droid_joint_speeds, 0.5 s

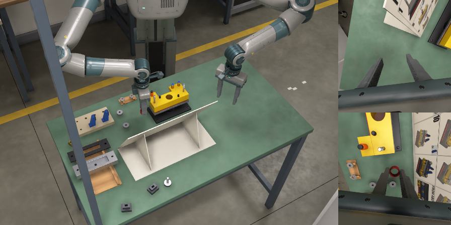R joints 72 30 -100 119 -114 81 -7, 459 -96 108, 0 0 -100, 99 14 0, 30. L joints 92 55 -113 123 79 -71 -148, 490 285 187, 0 0 -100, -61 -79 0, 68. Torso joints 898. Base. Camera 1651 -117 1506, -64 8 -77, 10 100 2

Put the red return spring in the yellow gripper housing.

[0.21, -0.27, 0.17, 0.21, 0.29, 0.24, 0.40, 1.00, 0.00, 0.00, 0.00, 0.00, 0.00, 0.00, 0.00, 0.47, 0.000, 0.000, 0.000, 0.000]
